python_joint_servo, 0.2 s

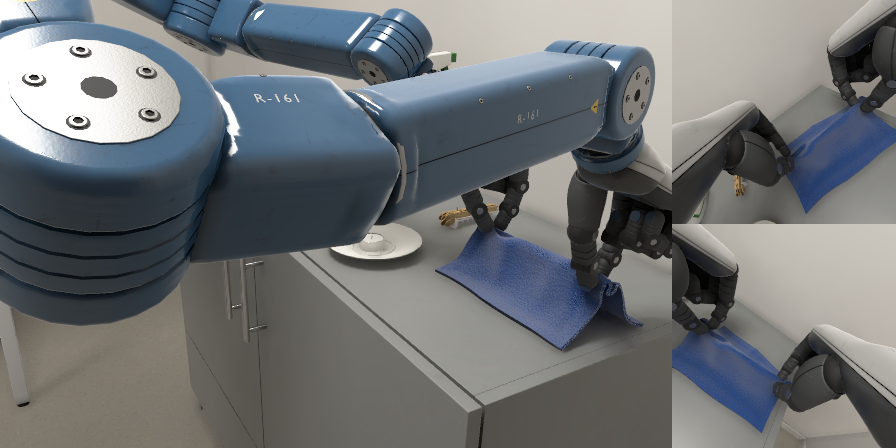R joints 14 59 -17 96 60 -52 9, 724 -514 77, 3 11 -99, 99 12 4, 0, tips 23 54 175, 24 78 176, 9 64 89, -14 61 80, -31 59 72. L joints 61 -7 -85 73 21 -71 79, 725 -328 79, 5 -12 -99, -99 15 -7, 0, tips 22 -57 175, 23 -80 176, 9 -64 89, -14 -61 79, -31 -59 72. Torso joints 482. Camera 133 -970 412, 44 82 -37, 88 -47 0
right.servo_j([0.240, 1.022, -0.301, 1.672, 1.042, -0.903, 0.154])
right.gripper.move(0.000)
right.move_thumb(0.023, 0.054, 0.175)
right.move_index(0.024, 0.078, 0.176)
right.move_middle(0.009, 0.064, 0.089)
right.move_ring(-0.014, 0.061, 0.080)
right.move_little(-0.031, 0.059, 0.072)
left.servo_j([1.059, -0.118, -1.479, 1.275, 0.374, -1.242, 1.372])
left.gripper.move(0.000)
left.move_thumb(0.022, -0.057, 0.175)
left.move_index(0.023, -0.080, 0.176)
left.move_middle(0.009, -0.064, 0.089)
left.move_ring(-0.014, -0.061, 0.079)
left.move_little(-0.031, -0.059, 0.072)
torso.move(0.482)

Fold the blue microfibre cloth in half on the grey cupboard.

right.servo_j([0.243, 1.028, -0.285, 1.686, 1.041, -0.889, 0.156])
right.move_thumb(0.023, 0.063, 0.172)
right.move_index(0.025, 0.071, 0.174)
right.move_ring(-0.014, 0.062, 0.079)
left.servo_j([1.074, -0.115, -1.475, 1.291, 0.349, -1.252, 1.377])
left.move_thumb(0.022, -0.060, 0.174)
left.move_index(0.024, -0.075, 0.175)
left.move_ring(-0.015, -0.061, 0.079)
left.move_little(-0.030, -0.059, 0.073)
